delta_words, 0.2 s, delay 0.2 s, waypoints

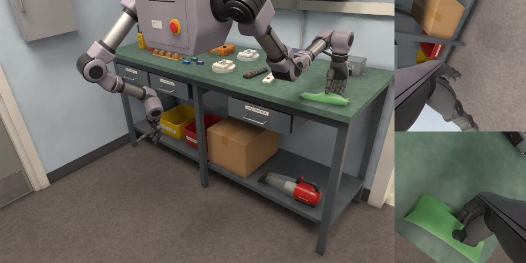R 526 574 1230, -39 77 -52, 46 64 61, 12, tips 15 33 124, 22 60 125, 5 61 125, -12 61 122, -31 62 109. L -308 791 1279, -68 73 -4, -51 -51 -69, 96, tips 15 12 123, 26 -105 124, 5 -106 125, -16 -106 122, -40 -102 103. Base. Camera 1486, -4 51 86, 100 8 0

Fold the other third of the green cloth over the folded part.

R right 20 up 27 away 23 tipaway 0 open 1t500501500i500501500m500499500r500500500l500500500 L right 1 away 1 B500500500
